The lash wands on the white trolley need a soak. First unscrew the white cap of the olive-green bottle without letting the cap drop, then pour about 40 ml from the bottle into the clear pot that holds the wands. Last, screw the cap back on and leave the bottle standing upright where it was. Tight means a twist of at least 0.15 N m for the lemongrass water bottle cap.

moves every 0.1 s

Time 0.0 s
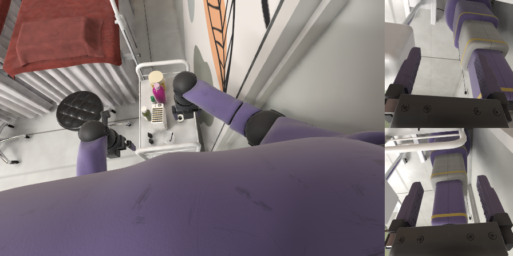C569 R496636314500600500598500518068e538578278 L439647284500600500598500518068e452588231

R501499499 L501499499500500500475
R494498503505501501500 L501493507501500500500
R483496509512502502500 L500485520503501501500
R472493516519504503500 L499476531505502501500
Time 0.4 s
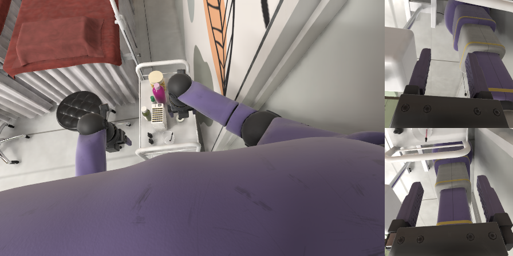C569 R490635317498599512599500515068e536578277 L439642291499600503599500517043e451588234

R464488521525505503500 L498468538507503501500
R462482519529505503500 L497466542507504501500
R465476513530505503500 L498468544507503501500
R471471507530505503500 L499468545508503501500
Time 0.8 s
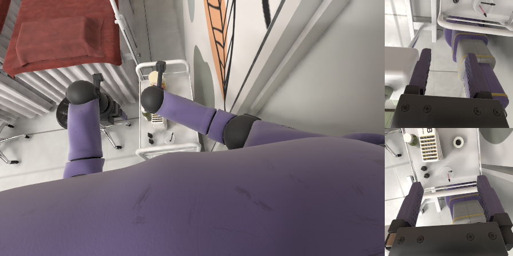C569 R475627324497585552600499507068e527578275 L438628310498599513599500512043e450585246

R477467503530505503500 L501466547508503501500
R483462498530505502500 L502464547508503501500
R487458494530506501500 L502463545508503501500
R491455487530506500500e488498494 L502462545508503500500
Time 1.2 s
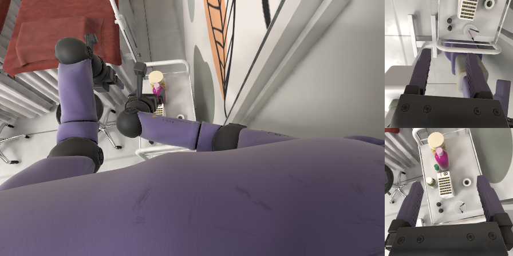C569 R467610323501554584600500498068e521579270 L437612331498597525600500507043e448577262

R494453480530505499500e489498495 L501463546508504500500
R497457478527505499500e489497497 L499467540507503500500
R499464478522505499500e490495501 L498472531506502500500
R501476484514503499500e492496502 L499482518504502501500
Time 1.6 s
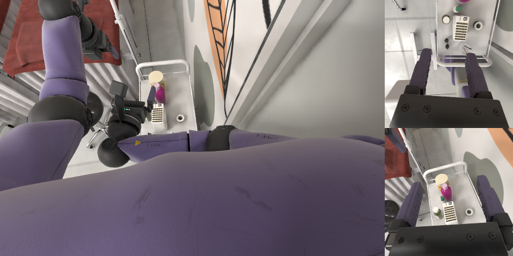C569 R465593314507520598600501492068e518578269 L436599348499594533600500503043e447563276

R502490492506502499500 L501492505
L502498499501500500500
hold
R502499499
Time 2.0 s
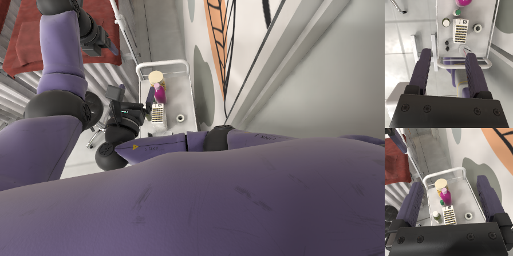C569 R465592313509518598600500491068e517577269 L436599349499594534600500502043e447562277

hold
R502499499
R503498499 L503498496
R504498498
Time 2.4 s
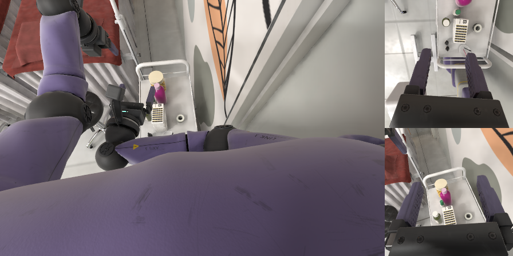C569 R466592313509518598600500491068e517577269 L436598348499594534600500502043e447562277

R503499498
hold
hold
hold
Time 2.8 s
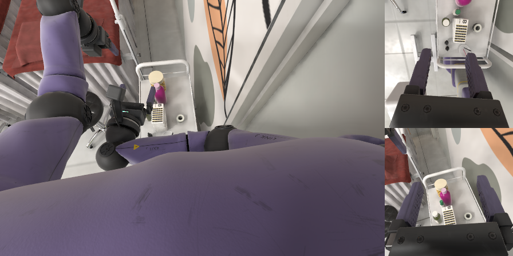C569 R466592313509518598600500491068e517578269 L436599348499594534600500502043e447562277

R502500499 L503500497
R503503499e500503502 L504502497e499502501
R503506499e500507502 L504506498e498505502
R502510500e500510502 L503510498e499508502
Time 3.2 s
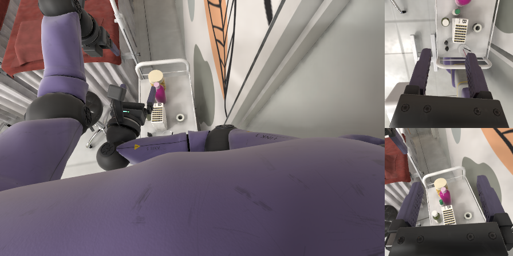C569 R466592313509518598600500491068e518577269 L437599348499594534600500502043e447562277

R502513500e499513502 L502513498e500511502
R501516499e499517501 L501516498e500515502
R501520498e499520501 L501518498e500517502
R502523498e500521500 L502521498e500518502
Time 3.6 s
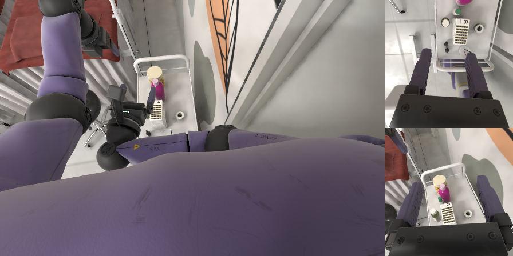C569 R466592313509518598600500491068e518576269 L437599348499594534600500502043e447561277

R502524499e499520500 L502524498e500518502
R502523499e499520500 L502523498e500518502
R501521499e499520501 L501521498e500518502
R501520499e499520501 L501519498e499518502
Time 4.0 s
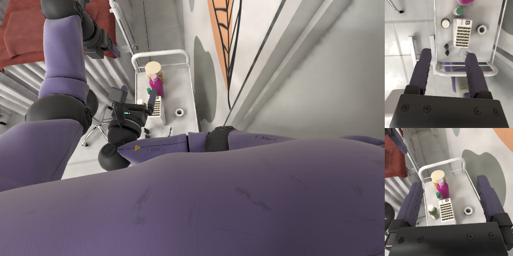C569 R466593313509518598600500491068e517577268 L437600348499594534600500502043e447562276

R502521499e500520501 L502520498e500519502
R502521499e500520501 L502521498e500519502
R501520499e499520501 L502520498e500519502
R501520499e499520501 L501520498e500519502
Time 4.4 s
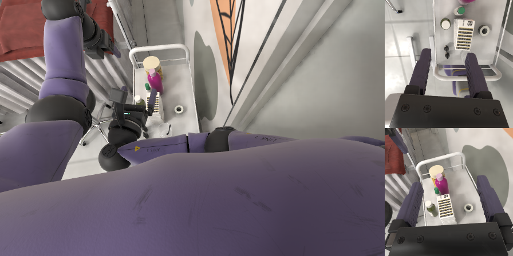C569 R466594313509518598600500491068e517577268 L437600348499594534600500502043e447562276

R502519499e500520502 L501519498e499519502
R502519499e500520502 L501519498e499519502
R501521499e499521501 L501520498e500519502
R501520499e499521501 L502520498e500519502
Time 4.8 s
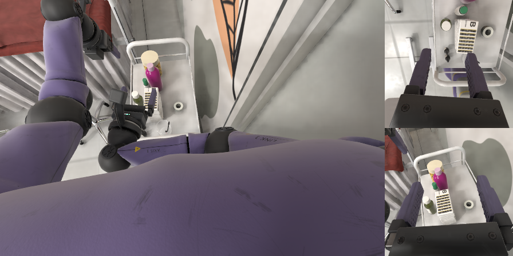C569 R466594312509518598600500491068e517577268 L437600347499594534600500502043e447562276

R502520499e500521501 L502520498e500519502
R502520499e500520501 L501520498e500519502
R501520499e499520501 L501520498e500519502
R501519499e499520502 L502519498e499519502
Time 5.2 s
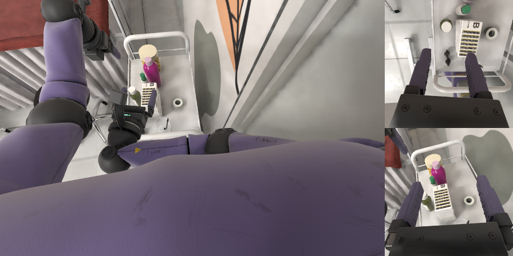C569 R466594312509518598600500491068e518577267 L437600347499594534600500502043e447563275

R502520499e500520502 L502520498e499519502
R502520499e500520501 L501519498e500519502
R501519498e500520502 L501517498e500519502
R501519498e500520502 L502518499e500519503
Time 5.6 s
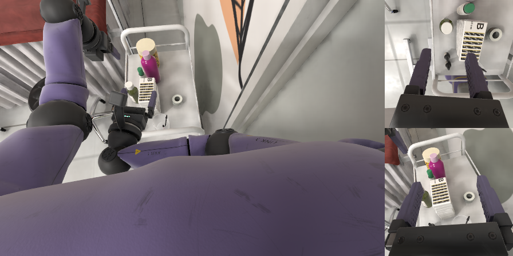C569 R466593311509518598600500491068e518577267 L437600346499594534600500502043e447563275

R501520499e500521502 L501520499e500519502
R502520500e500521501 L501520498e499520502
R502519499e500521502 L501520498e499520502
R501521499e500521502 L502521498e500520502
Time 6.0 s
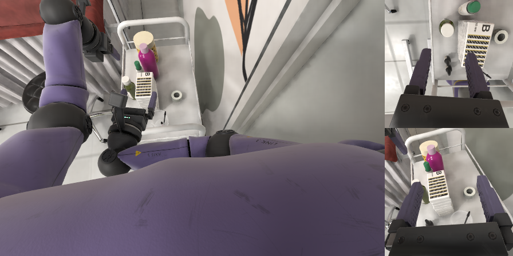C569 R466593310509518598600500491068e518577267 L437600345499594534600500502043e447564274

R501522499e499521501 L502521498e500520502
R501520499e500521501 L501520498e499520502
R502519499e500521502 L501519498e499520502
R502519499e500520502 L502519499e500520503
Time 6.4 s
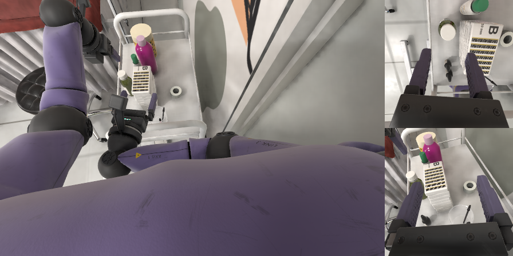C569 R467593309509518598600500491068e518578266 L438600344499594534600500502043e446565273

R501519499e500520502 L502518499e500519503
R501519499e500521501 L501519499e499520502
R501519499e500522499 L501518498e499520502
R501516499e501522498 L501515498e499520502
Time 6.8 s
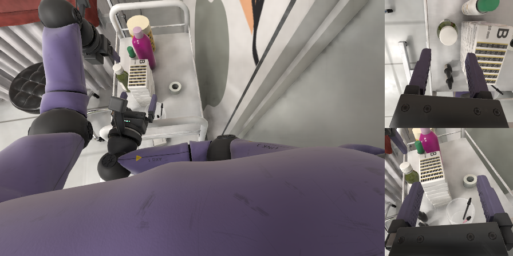C569 R467593308509518598600500491068e518578265 L438600343499594534600500502043e446566272

R501512499e501521499 L501512498e499518503
R502509499e500514500 L501509499e499512503
R502506499e500507501 L501505499e499505502
R501502499
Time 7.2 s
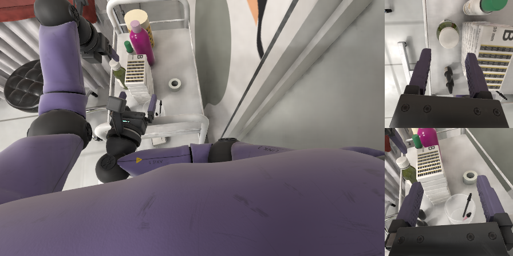C569 R467591307509518598600500491068e519580263 L438598342499594534600500502043e446567271

hold
hold
hold
L502509501
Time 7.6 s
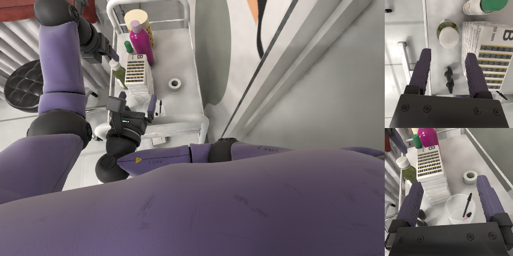C569 R467591307509518598600500491068e519580263 L438599342499594534600500502043e446567272

L502517504
L501518506
L501518506
L502514504501500500500
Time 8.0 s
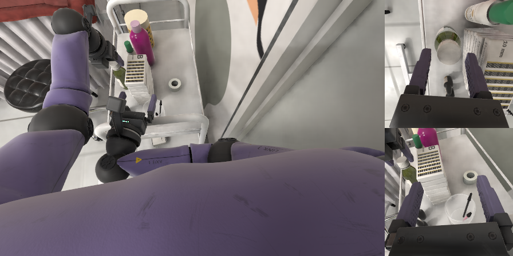C569 R467591307509518598600500491068e519580263 L438607345499594534600500502043e447565273

L502509501
L502504499
hold
L501499499
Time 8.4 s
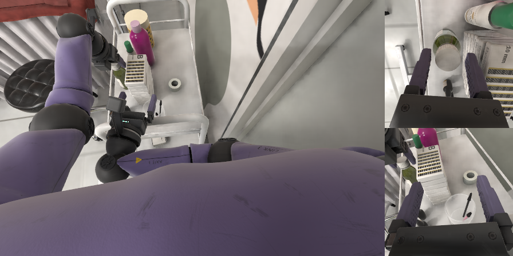C569 R467591307509518598600500491068e519580263 L438609346499594534600500502043e448565273

hold
L501499498
L501499498500500501460
L501499499500500501460
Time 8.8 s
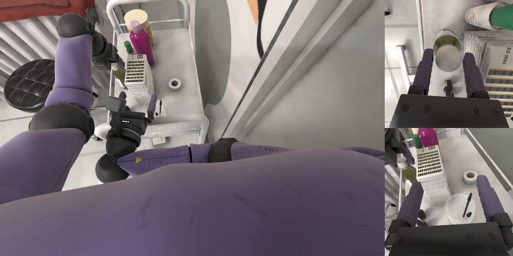C569 R467591307509518598600500491068e519580263 L438609346499594534600500502030e448565274

L501499500500500500463
hold
L501499499
hold
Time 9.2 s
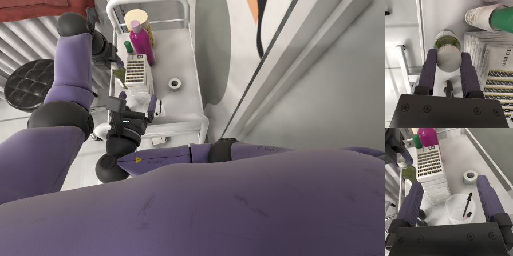C569 R467591307509518598600500491068e519580263 L438609347499594534600500502028e448564274

hold
hold
hold
hold
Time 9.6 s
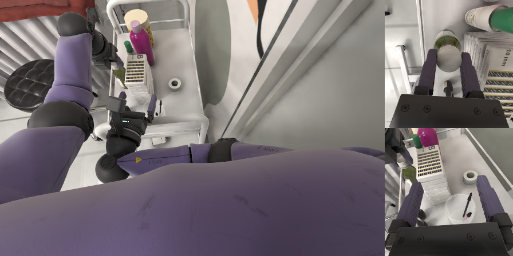C569 R467591307509518598600500491068e519580263 L438609347499594534600500502028e448564274

L501498499e491494501
Le484492500
Le484491500
Le486490501
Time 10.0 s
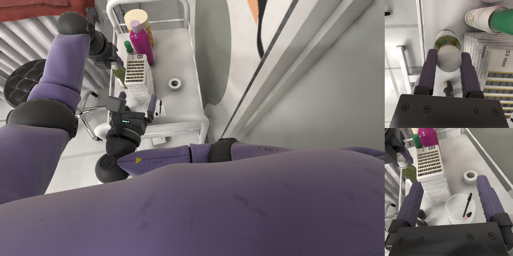C569 R467591307509518598600500491068e519580263 L438609347499594534600500502028e442562274

Le488489502
Le489487503
Le490486503
Le493487504
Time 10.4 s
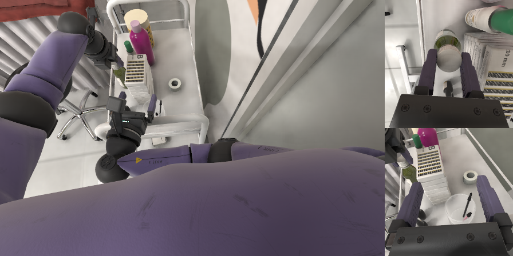C569 R467591307509518598600500491068e519580263 L438609347499594534600500502028e436557274

Le494487504
Le495486505
Le497486505
R501499499500499500500 L501488497
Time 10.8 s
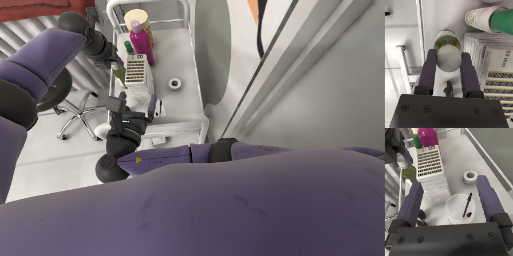C569 R467591307509518598600500491068e519580263 L438609347499594534600500503028e433552275

L501475497
L502464497e489483500
L502455497
L503452496
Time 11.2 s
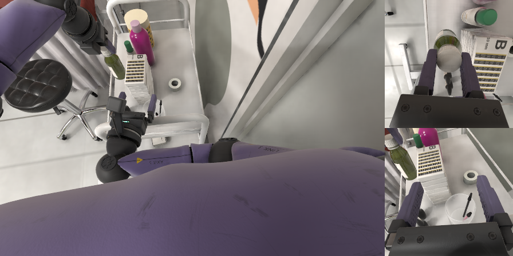C569 R467591307508518598600500492068e519580263 L438592346499594534600500503028e427545274

L504452495
L509454491
L515459486
L523473477
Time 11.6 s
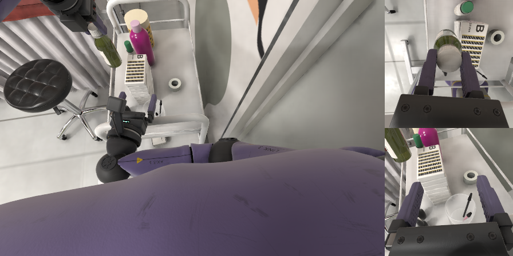C569 R467591307508518598600500492068e519580263 L443574341499594535600500503028e423537273

L529490469
L533499466
L535501465e497503496
L535502464e499502498
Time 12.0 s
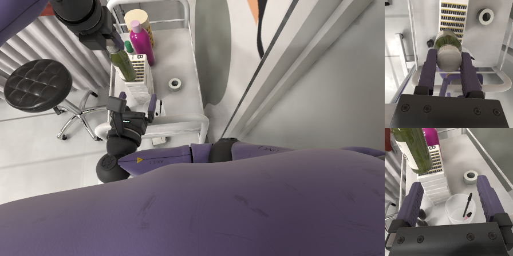C569 R467591307508518598600500492068e519580264 L457574326498594535600501503028e420538270

L533502462e499500499
L526502463
L518501466
L509500470
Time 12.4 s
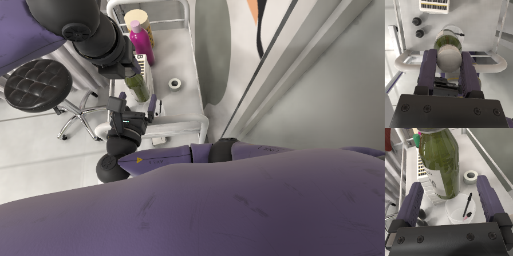C569 R467591307508518598600500492068e519580264 L466575311499594535600500502028e419539269

L503499475
L501499482
L501499487
L501498493
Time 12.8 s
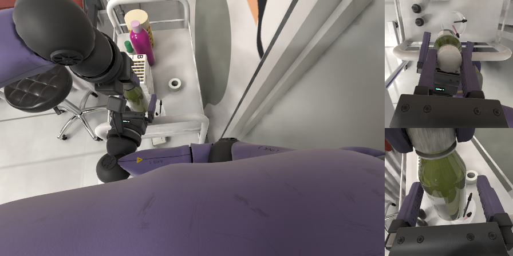C569 R467591307508518598600500492068e519580264 L466575304499594534600500502028e417540266

L501498497
hold
hold
hold
